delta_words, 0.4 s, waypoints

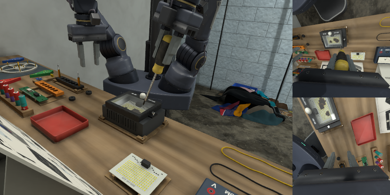R -184 189 653, 0 100 0, -80 0 -60, 39. L 47 122 502, -28 96 0, 62 18 -77, 29. Base. Camera 1163, 2 43 90, 100 -5 0

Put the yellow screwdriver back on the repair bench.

R right 109 down 1 near 33 ccw 9 L right 22 down 12 near 15 tipnear 3 cw 16 tipleft 26 close 29 B500500500
